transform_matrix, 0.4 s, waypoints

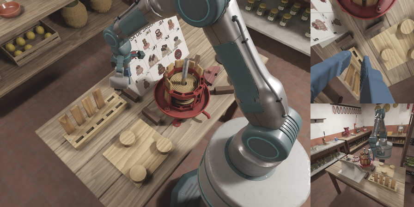R 584 13 256, -1 0 -100, -63 78 0, 26. Base. Camera 98 430 1029, 35 -43 -83, -79 -62 -1
matrix: -0.778 -0.628 -0.005 0.584 -0.628 0.778 -0.004 0.013 0.007 0.000 -1.000 0.256; gripper: 0.026
base: 0.000 0.000 0.000

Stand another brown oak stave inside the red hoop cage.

matrix: -0.437 -0.899 -0.005 0.631 -0.899 0.437 0.000 0.046 0.002 0.004 -1.000 0.243
